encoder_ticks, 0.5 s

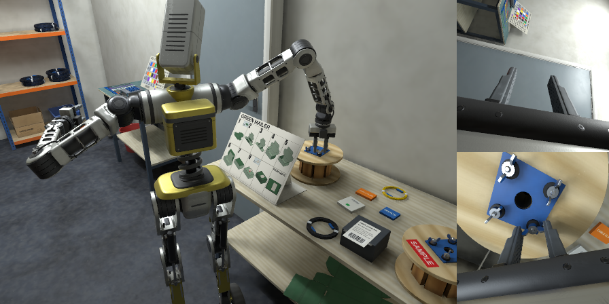R joints 32 134 -109 103 143 -31 136, -18 -605 948, 0 0 -100, -45 -89 0, 33. L joints -52 57 47 120 -26 20 4, 418 394 1128, 91 -41 0, 0 0 100, 50. Torso joints 479. Base. Camera -1119 223 1620, 84 -29 -46, -34 -94 -2
2412,3578,811,3217,3680,1692,3591,33,1455,2695,2582,3410,1752,2276,2097,50,479,0,0,2048

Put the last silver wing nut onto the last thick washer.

2408,3581,816,3221,3680,1691,3593,47,1455,2695,2581,3410,1753,2276,2097,50,480,0,0,2048
